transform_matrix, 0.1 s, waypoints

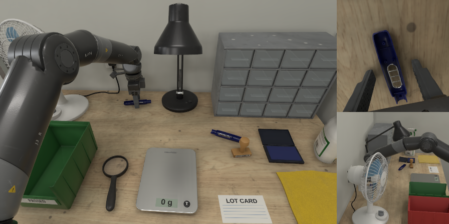R 784 -96 836, 0 1 -100, 99 15 0, 60. Camera 48 -311 1376, 77 8 -63, 8 -100 -3
matrix: -0.147 0.989 -0.004 0.784 0.989 0.147 0.006 -0.096 0.007 -0.003 -1.000 0.836; gripper: 0.060

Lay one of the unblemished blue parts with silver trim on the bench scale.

matrix: -0.151 0.988 -0.003 0.785 0.988 0.151 0.003 -0.096 0.004 -0.003 -1.000 0.837; gripper: 0.022
